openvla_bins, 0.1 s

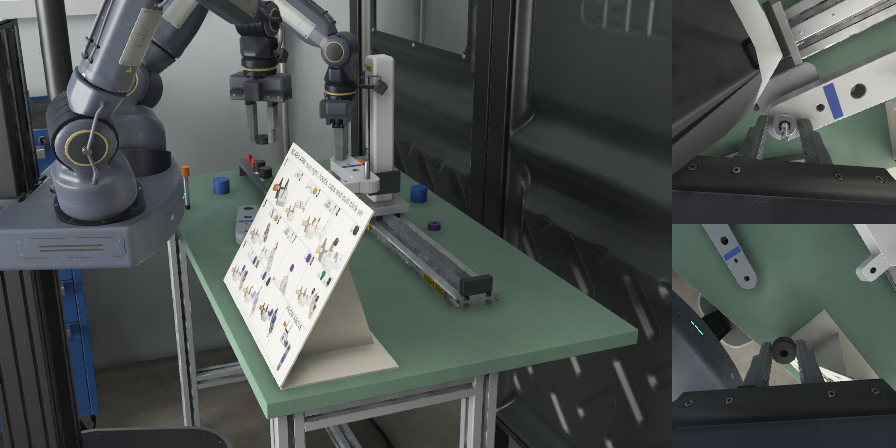R -143 -173 1644, 2 94 35, 95 10 -31, 28. L 12 -158 1844, 1 94 35, -18 34 -92, 38. Base. Camera 664, -2 -94 -34

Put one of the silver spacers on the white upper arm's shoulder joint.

128 128 128 128 128 128 39 128 127 127 128 128 128 87 128 128 128
